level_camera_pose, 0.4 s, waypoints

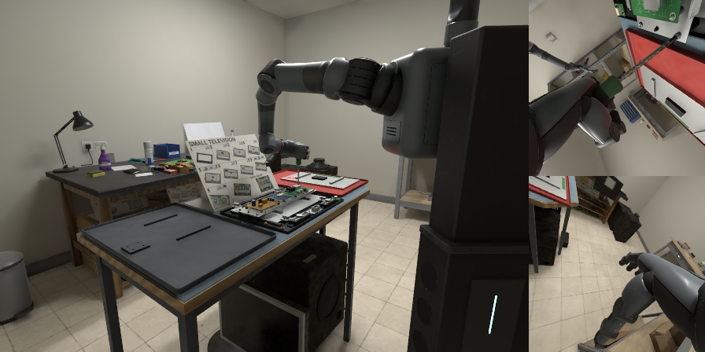R 983 187 1139, 0 100 0, -20 0 98, 96, tips 17 -26 116, 31 121 114, 6 122 115, -20 122 111. L 187 193 1331, 46 15 88, -87 -15 48, 0, tips 23 -35 94, 25 -44 67, 6 -40 67, -13 -37 60. Base. Camera 370, 0 22 98, 100 1 0
R746547535500600500480500598096t500500500i500500500m500500500r500500500 L547548583546515588413485548000t500500500i500500500m500500500r500500500 B500500500

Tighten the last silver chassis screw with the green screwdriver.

Rt500497498i500500501 L546546583540515591411484542000t500499500i500499497m500501493r500497500
